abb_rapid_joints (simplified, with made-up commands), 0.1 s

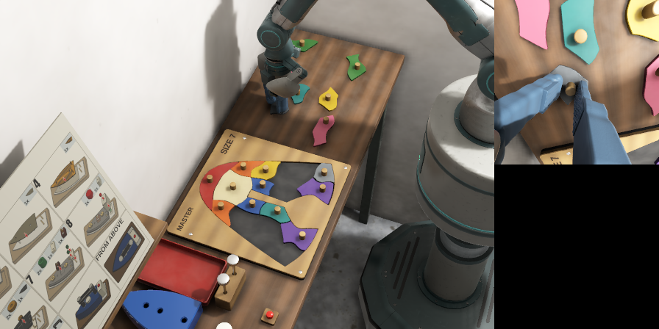R joints -3 42 108 3 32 -59, 544 35 18, -5 3 -100, -86 50 5, 22. Torso joints 173. Camera 76 1197 1336, 28 -56 -78, -92 -39 -5
MoveAbsJ [-3.1,42.3,107.9,3.1,32.2,-59.5], v10, fine, tool0;
g_MoveTo 22.0;
Set_torso [173.1];

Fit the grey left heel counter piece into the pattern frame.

MoveAbsJ [-3.0,42.4,108.0,3.1,32.1,-59.1], v10, fine, tool0;
g_MoveTo 10.0;
